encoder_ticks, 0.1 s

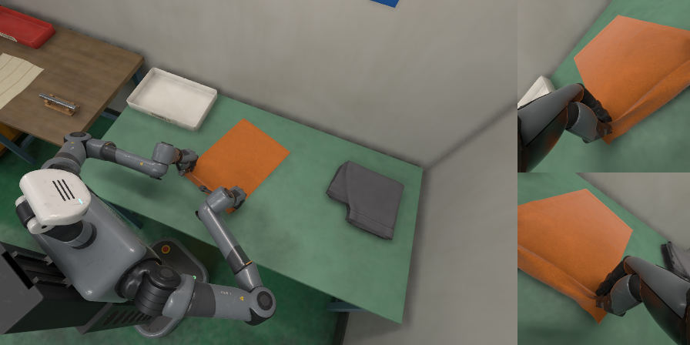R joints 36 60 -58 134 35 -84 76, 460 -119 45, -18 0 -98, 98 1 -18, 0, tips 15 35 124, 24 51 125, 6 51 125, -13 47 121. L joints 25 53 -49 135 29 -91 69, 451 125 43, -19 1 -98, -98 0 19, 0, tips 17 -36 124, 24 -53 126, 6 -52 124, -13 -48 121. Torso joints 606. Base. Camera 178 -403 1162, 38 24 -90, 65 -75 8
2457,2735,1389,3577,2447,1091,2915,0,15,35,124,24,51,125,6,51,125,-13,47,121,2333,2652,1493,3581,2375,1013,2834,0,17,-36,124,24,-53,126,6,-52,124,-13,-48,121,606,0,0,2048

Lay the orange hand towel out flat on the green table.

2443,2734,1373,3574,2392,1111,2925,0,21,65,111,22,31,116,6,40,120,-13,48,121,2320,2657,1477,3578,2326,1040,2840,0,20,-66,110,22,-32,116,6,-45,120,-13,-49,121,606,0,0,2048
